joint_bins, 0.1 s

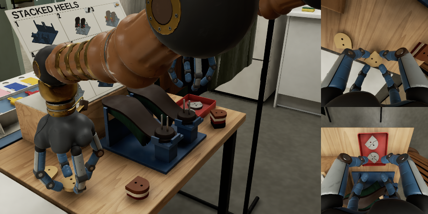R joints 9 -2 17 89 1 -87 -156, 474 -440 125, 0 0 -100, -64 77 0, 59, tips 0 -39 179, 40 0 178, 0 40 179, -39 0 178. L joints -23 9 4 65 -1 -73 84, 547 74 41, 0 1 -100, -44 -90 -1, 48, tips 0 34 179, 32 0 178, 0 -34 179, -33 0 179. Torso joints 802. Camera 59 504 529, 45 -78 -44, -87 -49 -1

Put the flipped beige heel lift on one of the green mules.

128 128 128 128 128 128 128 77 128 128 128 128 128 128 128 128 128 128 128 128 128 128 128 129 128 127 128 43 128 128 128 128 128 128 128 128 128 128 128 128 128
